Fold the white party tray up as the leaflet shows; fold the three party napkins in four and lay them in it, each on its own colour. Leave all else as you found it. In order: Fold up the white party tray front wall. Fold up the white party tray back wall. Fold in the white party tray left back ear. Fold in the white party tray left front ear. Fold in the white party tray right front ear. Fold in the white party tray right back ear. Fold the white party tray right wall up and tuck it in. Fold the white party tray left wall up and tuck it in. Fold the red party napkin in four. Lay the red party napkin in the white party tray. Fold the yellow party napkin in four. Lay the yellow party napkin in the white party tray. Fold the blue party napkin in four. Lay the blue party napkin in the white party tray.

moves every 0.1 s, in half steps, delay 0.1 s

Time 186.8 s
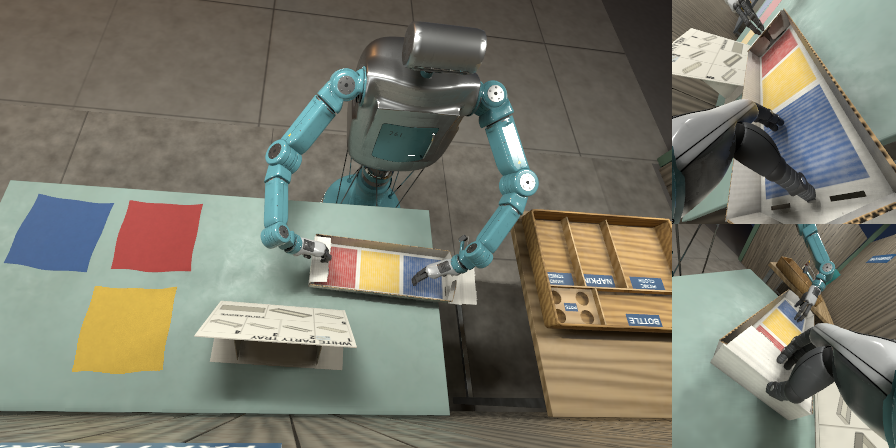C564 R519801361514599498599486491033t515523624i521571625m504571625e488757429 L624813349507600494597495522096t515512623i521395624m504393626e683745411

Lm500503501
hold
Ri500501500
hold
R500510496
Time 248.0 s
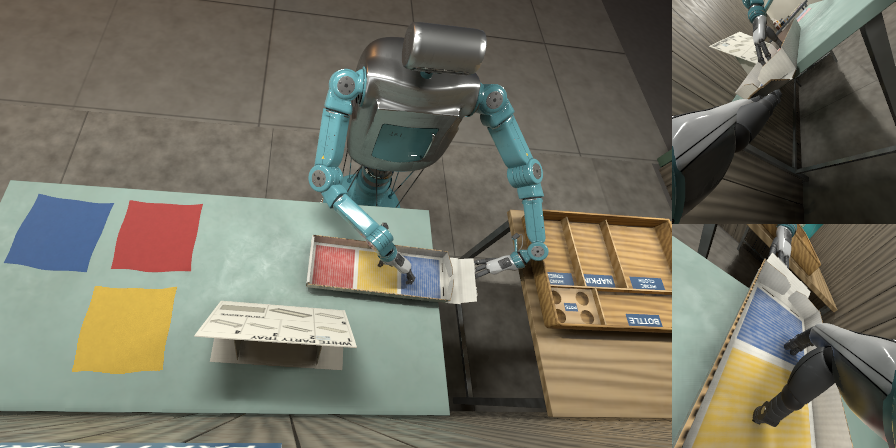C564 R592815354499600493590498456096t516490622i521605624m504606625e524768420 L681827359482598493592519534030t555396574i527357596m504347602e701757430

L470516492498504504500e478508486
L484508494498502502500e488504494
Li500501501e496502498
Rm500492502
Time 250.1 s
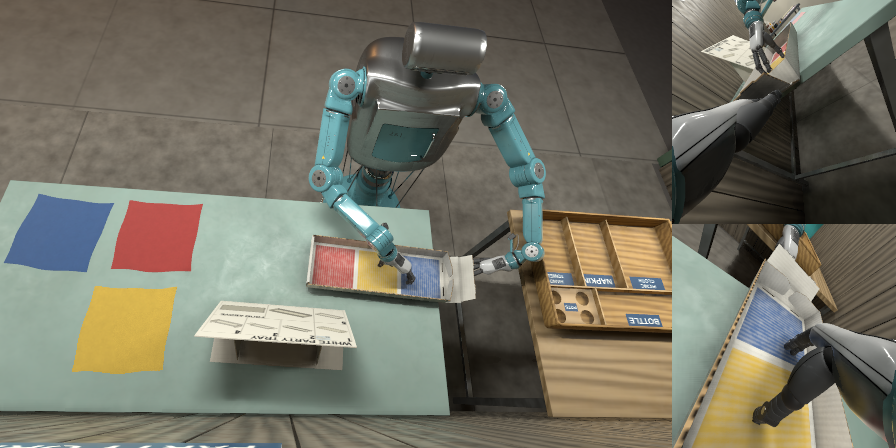C564 R592815354499600493590498456096t516489622i521605624m504606625e524768420 L674822358485599495594516530025t555396574i526362603m503350606e702755430

Li501493491m502494493
Rt501503500 Li502493491m502495494
Rm501493502 Lm502495493
L492492496i502491490
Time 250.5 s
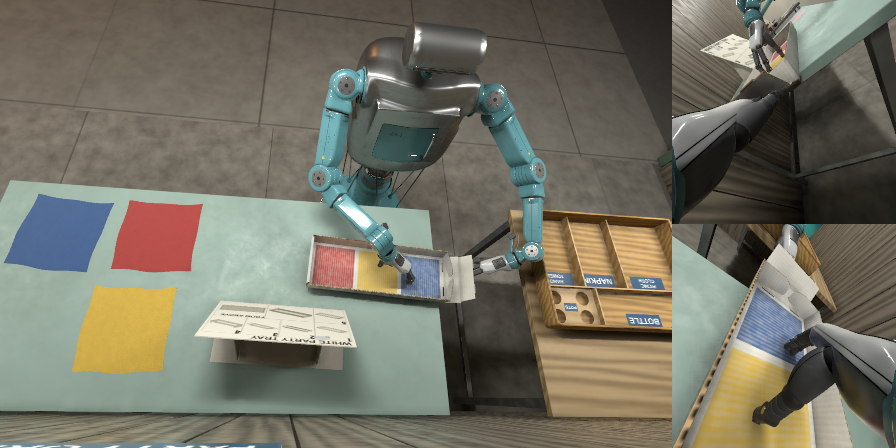C564 R592815354499600493590498456096t516489622i521605624m505606625e524768420 L675823358486599495594515530027t555396574i526361601m504348604e702755430

Li502491489m502497495
Rm501494502 Li502491489m502495493
Li502493490m502495494
Li502491488m502496495
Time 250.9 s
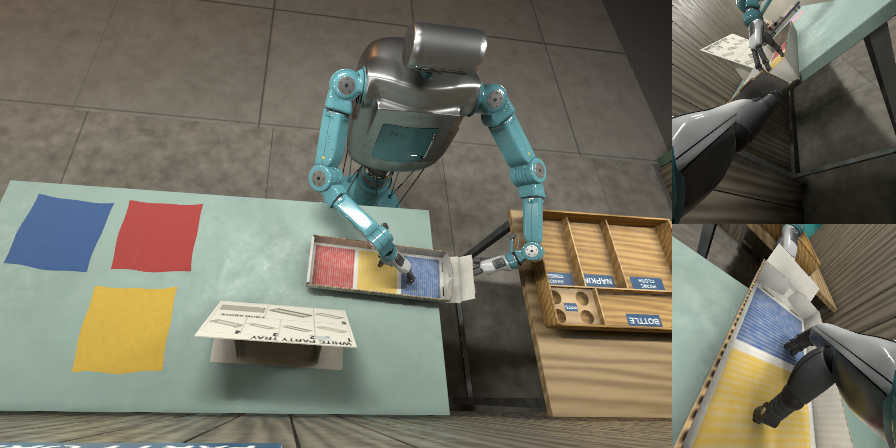C564 R592815354499600493590498456096t516490622i521605624m504606625e524768420 L675823358486599495594515531027t555396574i526359600m504349603e702755430

hold
Li502492490m502496495
Li502492489
Rm500495502 Li502491489
Lm502496496
Li502491489
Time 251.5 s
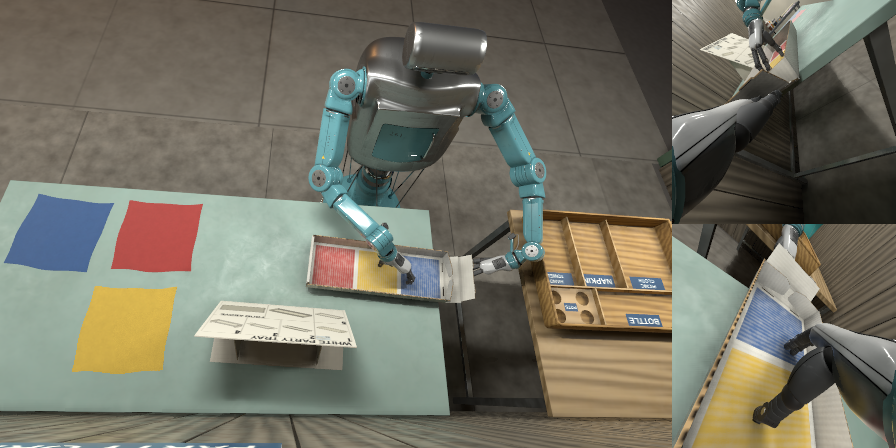C564 R592815354499600493590498456096t516490622i521605624m504606625e524768420 L675823358486599496594515531028t555396574i527358599m504348603e702755430

Li502491487m502496496
Lm502495494
Li502490486
hold
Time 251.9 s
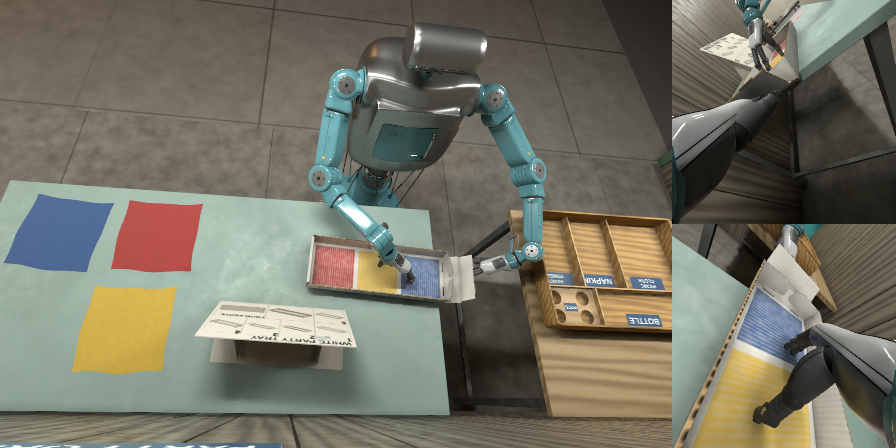C564 R592815354499600493590498456096t516490622i521605624m504606625e524768420 L675823358486599496594514531029t555396574i527358598m504346602e702755430

Li502490486
Rm501496502
Rt501502501 Li502491486
L490488496498502506500m501497496
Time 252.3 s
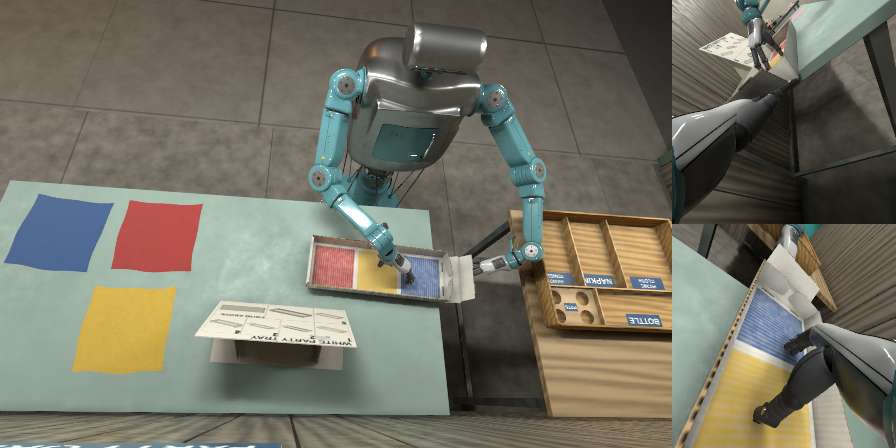C564 R592815354499600493590498456096t516490622i521605624m504605625e524768420 L675823358487599496594514531030t555396574i527357598m505346601e702755430

Li502490486
Rm501497502
Rm501498502 Lm501498497
hold
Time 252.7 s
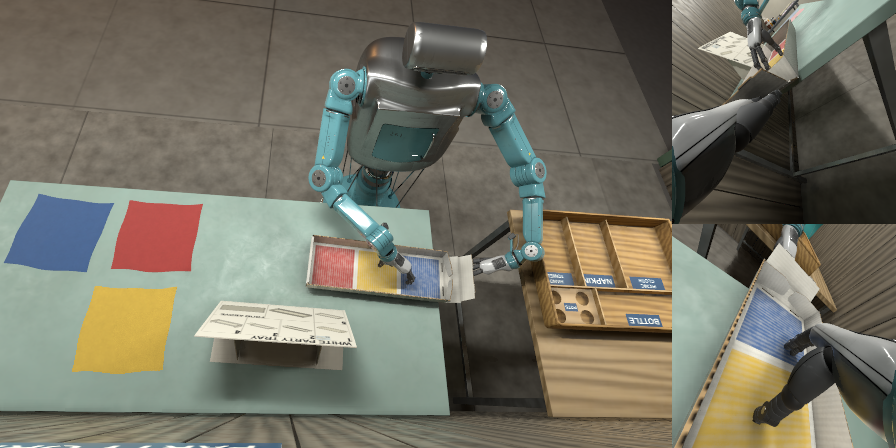C564 R592815354499600493590498456096t516490622i521605624m504605625e524768420 L675823358487599496594514531030t555396574i527356597m505346601e703755430

Li502490485m501498498
Li502491486
Rt501502500m501499502
Li502490485
Li503490485m501499498
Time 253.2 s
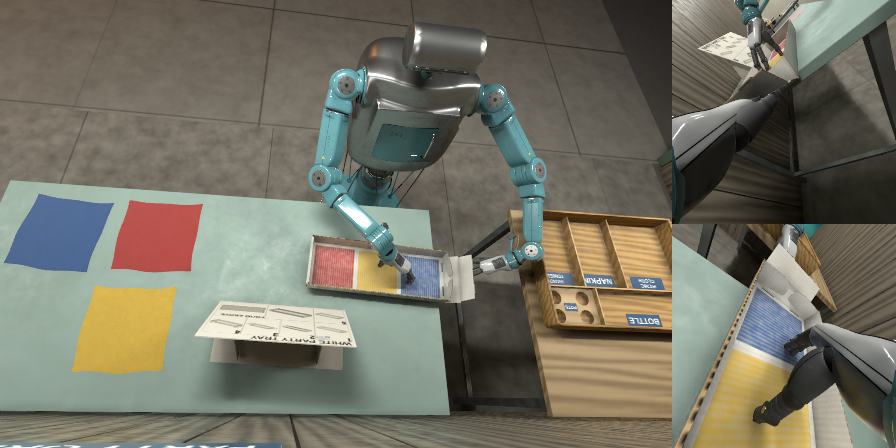C564 R592815354499600493590498456096t516490622i521605624m504606626e524768420 L675823358487599496594514530030t555396574i526357597m505345601e703755430

hold
Rm502499501
Li503490486m501499498
hold
Lm500499499
Li503490485m500499500
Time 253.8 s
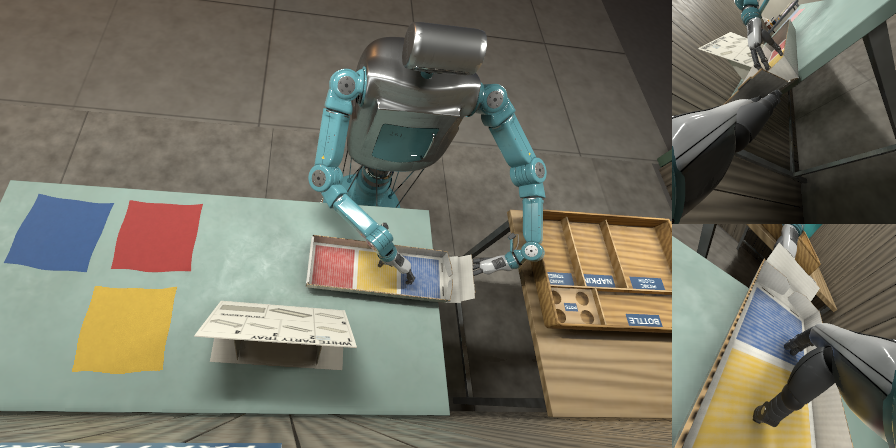C564 R592815354499600493590498456096t516490622i521605624m504606625e524768420 L675823358487599496594514531030t555396574i527357597m505347601e703755430

Rm501499502
Lm500499499
Rm501500502 Lm500501500
Lm500501501
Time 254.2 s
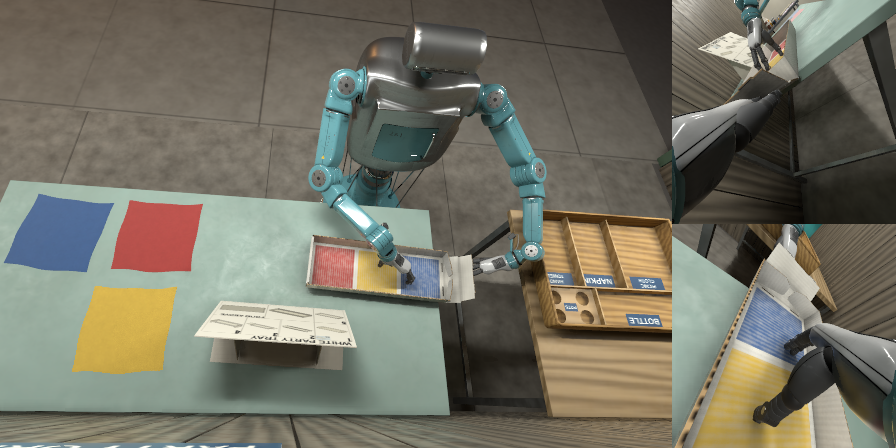C564 R592815354499600493590498456096t516490622i521605624m504606625e524768420 L675823358487599496594514530030t555396574i526357597m505346601e703755430

hold
Rm501500501
hold
Li503489484
hold
Li504489484
Li504489482
hold
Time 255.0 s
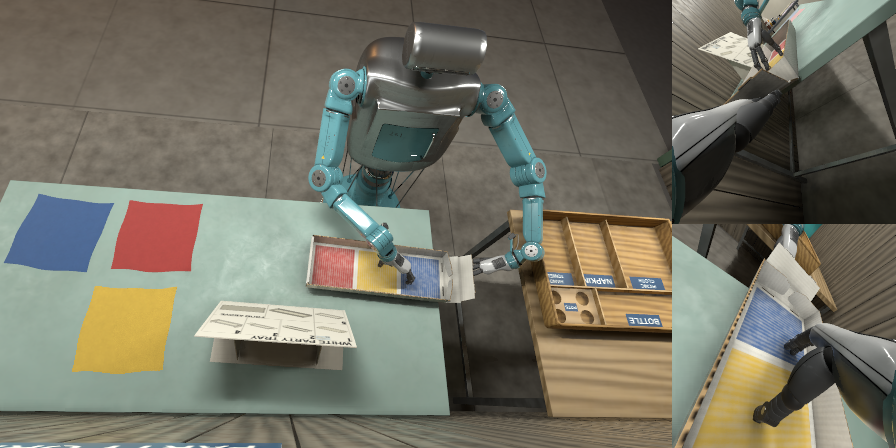C564 R592815354499600493590498456096t516491622i521605624m504606625e524768420 L675823358487599496594514530029t555396574i526357598m505346602e703755430

Li504489483
Rm500501501
hold
hold
hold
Rm501501502
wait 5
Li504489484
hold
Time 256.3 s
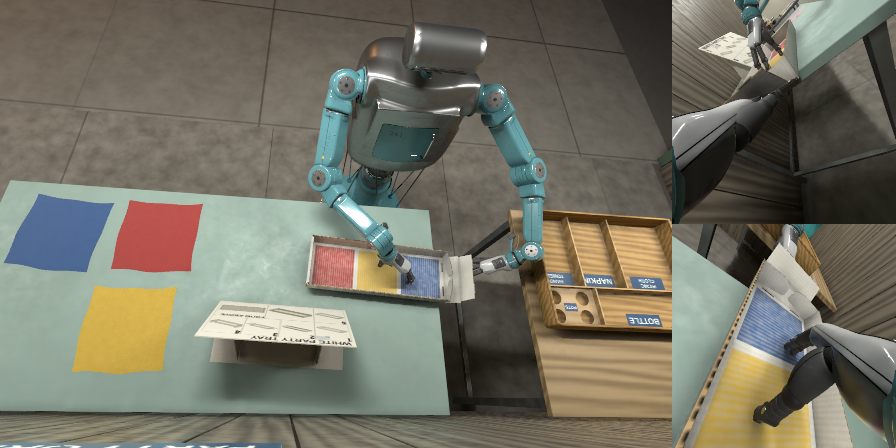C564 R592815354499600493590498456096t516491622i521605624m504606626e524768420 L675823358487599496594514531030t555396574i527357597m505346602e703755430

Rm501502501
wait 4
Li504489483
hold
Rm501502500
Li504489482
hold
hold
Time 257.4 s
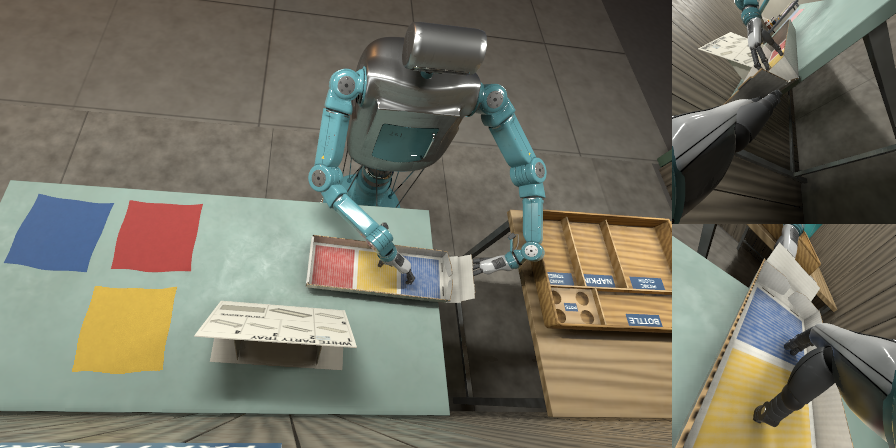C564 R592815354498600493590498456096t516491622i521605624m504606625e524768420 L675823358487599496594514530030t555396574i527357597m505346602e703755430

Li504489483
hold
Rm501502502
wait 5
Li504489484
hold
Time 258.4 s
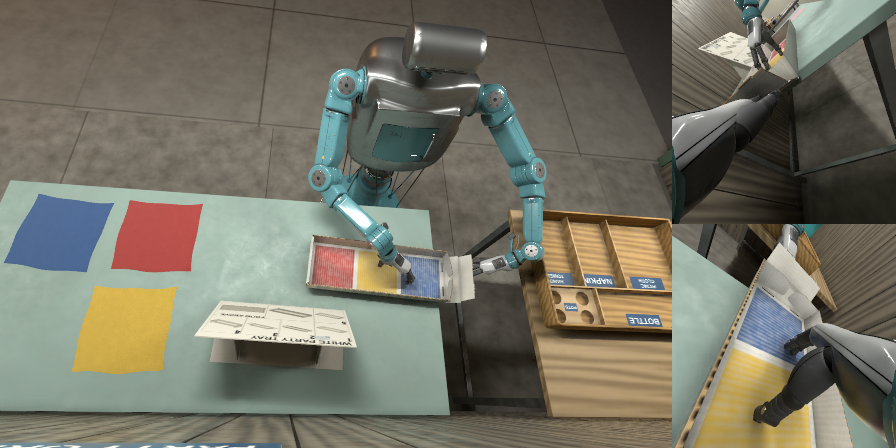C564 R592815354499600493590498456096t516491622i521605624m504606625e524768420 L675823358487599496594514531029t555396574i527357597m505346602e703755430

Li504490485
Li504490484
hold
hold
Li504489484
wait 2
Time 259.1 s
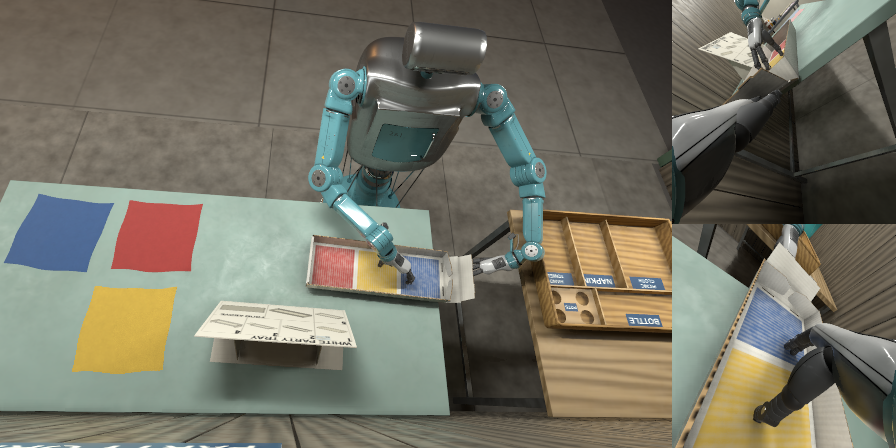C564 R592815354499600493590498456096t516491622i521605624m504606625e524768420 L675823358487599496594514531029t555396574i527357597m505346602e703755430

hold
Li504489483
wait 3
Rm501503501 L500494494
L514498492498500506500i504489482
L532498492500498504500i503490484
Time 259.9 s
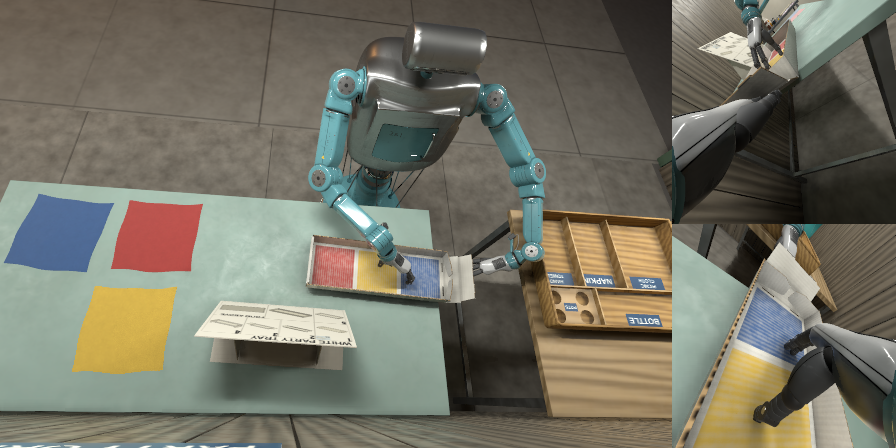C564 R592815354499600493590498456096t516491622i521605624m504607625e524768420 L675823358487599496594514530031t555396574i528355595m505346602e702755430

L546496494500496502500
L550494496502494496500i500495491
L552488496504494490500i500497493
Rm501502500 L552474496506494488500i499501502
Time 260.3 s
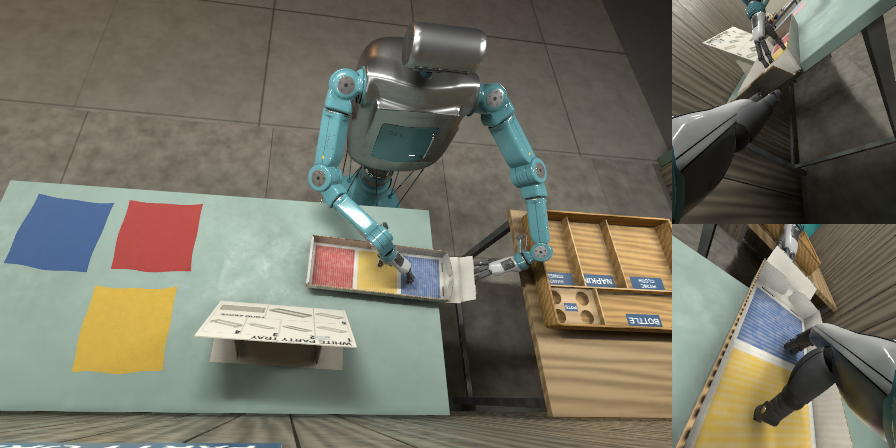C564 R592815354499600493590498456096t516492622i521605624m504607625e524768420 L685822357490599496594511534035t555396574i530347582m505346602e702754429

Rt502501500 L548464496506494486500i498503506
Rm501501500 L538466496506496488500i497508514
Rm501501501 L528468496504496490500i498509513
L516466494504498492500
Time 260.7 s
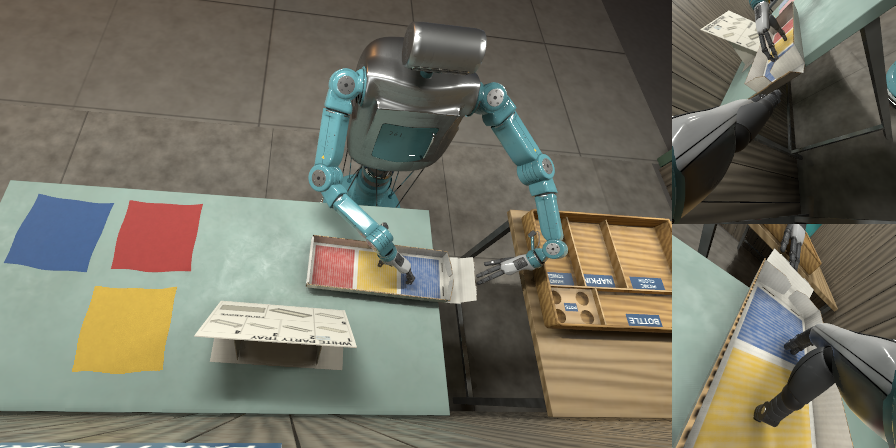C564 R592815354498600493590499456096t516492622i521605624m504607624e524768420 L694815357499600499593502537032t555396574i528351590m505346602e705748429

L506456494504500494500
Rm501500502 L500446494504500492500e520466504
L496440494504500490500
L488450488506502488500
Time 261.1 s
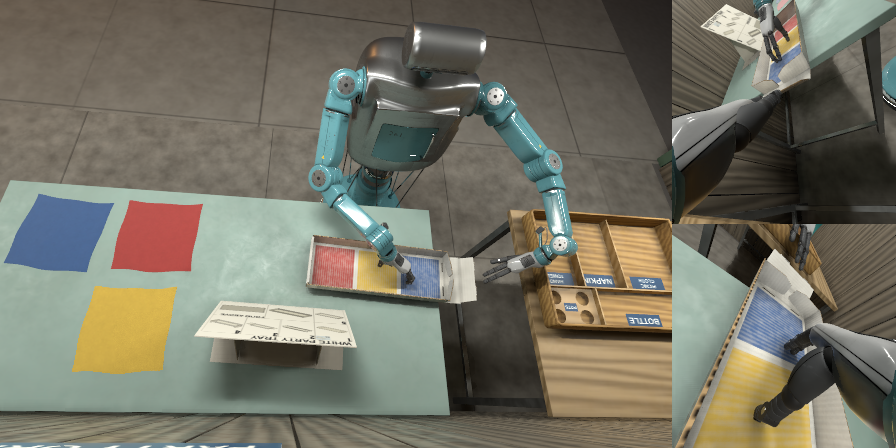C564 R592815354498600493590499456096t516492622i521605624m504607625e524768420 L695804356505600501592495538030t555396574i527356596m505346602e709743430

L478466482506504488500
L458478478506506490500
Rm501499502 L440484476504506490500
L434494478504506490500
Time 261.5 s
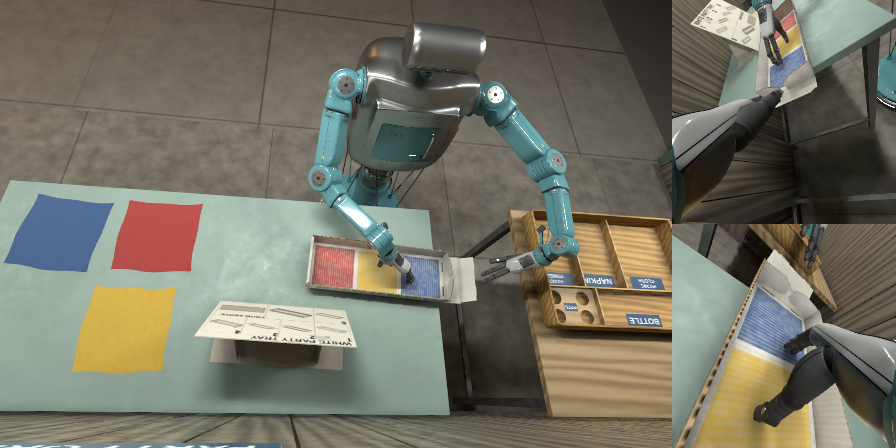C564 R592815354498600493590498456096t516491622i521605624m504607625e524768420 L689797353513599505593486535030t555396574i527356596m505347602e708739427

L436504482504506492500
L442518482502506494500
L454532484502506496500
Rm501499501 L472546488
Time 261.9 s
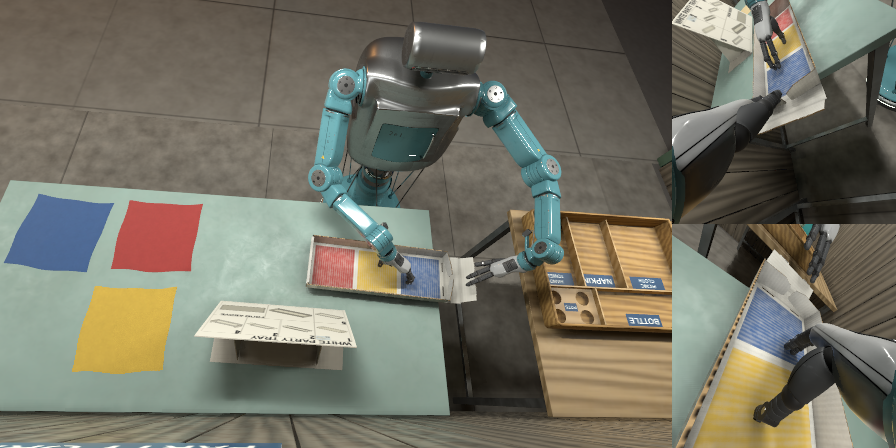C564 R592815354499600493590498456096t516491622i521605624m504607625e524768420 L676798350519598506593480530030t555396574i527356596m505346602e702739421

L486552490
L496548492
L498538494
L500522496
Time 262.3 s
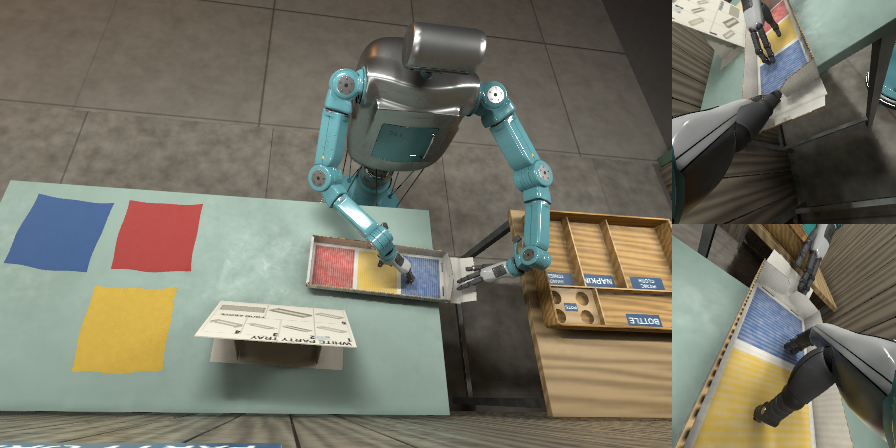C564 R592815354498600493590498456096t516491622i521605624m504607625e524768420 L673808349519598506593479529030t555396574i527356596m505347602e697743418

hold
Rm501498502
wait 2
L494504502
L484502508
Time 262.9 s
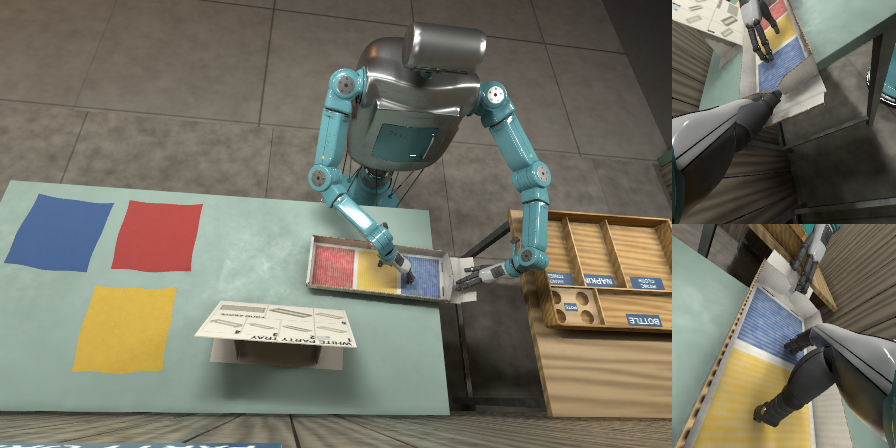C564 R592815354499600493590498456096t516491622i521605624m504607625e524768420 L673809349519598506593480529030t555396574i527356596m505347602e696744418

L472500512
L464500510e510496506
Rm501498501 L462502506
L460502500
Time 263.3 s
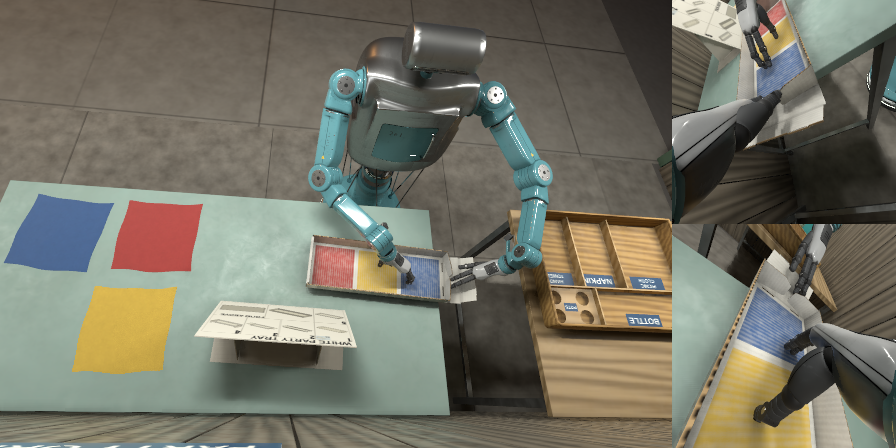C564 R592815354499600493590498456096t516491622i521605624m504607625e524768420 L667809351520598506593479529030t555396574i527356596m505346602e698745419

Rm501497501 L458504494
L456504490
L458502484
L462502480
